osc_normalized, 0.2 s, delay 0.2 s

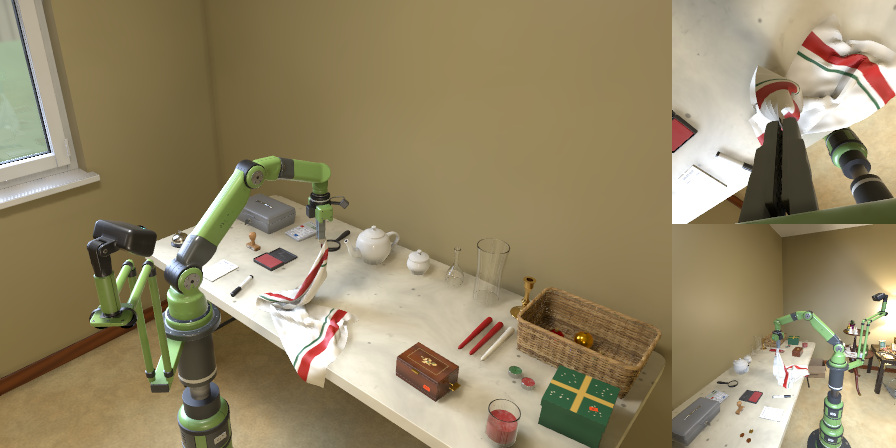R 376 332 263, 0 0 -100, 35 -94 0, 2. Camera 363 -1301 1153, 3 89 -45, 100 -4 0

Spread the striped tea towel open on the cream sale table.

[0.023, 0.053, -0.032, 0.000, 0.000, -0.229, 0.92]
